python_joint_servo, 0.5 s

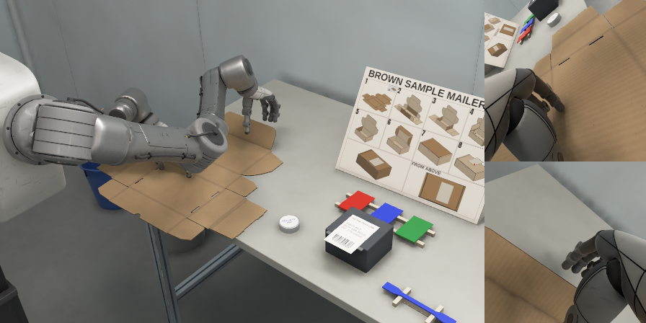R joints 56 8 -41 57 22 -70 42, 798 -35 874, -10 -1 -99, 99 5 -11, 88, tips 10 -2 134, 25 100 135, 6 105 135, -11 104 131. L joints 22 25 -41 114 43 -73 -19, 523 47 817, 8 1 -100, -28 96 -1, 55, tips 11 -1 134, 16 -98 135, 7 -47 75, -11 -44 67. Torso joints 775. Base. Camera -355 -1162 1846, 57 60 -57, 68 -73 -8
right.servo_j([0.975, 0.146, -0.707, 0.992, 0.386, -1.230, 0.735])
right.gripper.move(0.088)
right.move_thumb(0.010, -0.002, 0.134)
right.move_index(0.025, 0.100, 0.135)
right.move_middle(0.006, 0.105, 0.135)
right.move_ring(-0.011, 0.104, 0.131)
left.servo_j([0.378, 0.442, -0.709, 1.990, 0.751, -1.266, -0.331])
left.gripper.move(0.055)
left.move_thumb(0.011, -0.001, 0.134)
left.move_index(0.016, -0.098, 0.135)
left.move_middle(0.007, -0.047, 0.075)
left.move_ring(-0.011, -0.044, 0.067)
torso.move(0.775)
base.move(0.000, 0.000, 0.000)

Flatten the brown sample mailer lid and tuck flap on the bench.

right.servo_j([0.940, 0.128, -0.725, 0.946, 0.360, -1.163, 0.743])
right.gripper.move(0.050)
right.move_thumb(0.014, 0.018, 0.134)
right.move_index(0.024, 0.080, 0.135)
right.move_middle(0.006, 0.084, 0.135)
right.move_ring(-0.011, 0.084, 0.131)
left.servo_j([0.375, 0.440, -0.716, 1.974, 0.748, -1.263, -0.335])
left.gripper.move(0.040)
left.move_thumb(0.012, -0.009, 0.135)
left.move_index(0.017, -0.092, 0.136)
left.move_middle(0.007, -0.047, 0.073)
left.move_ring(-0.011, -0.044, 0.064)
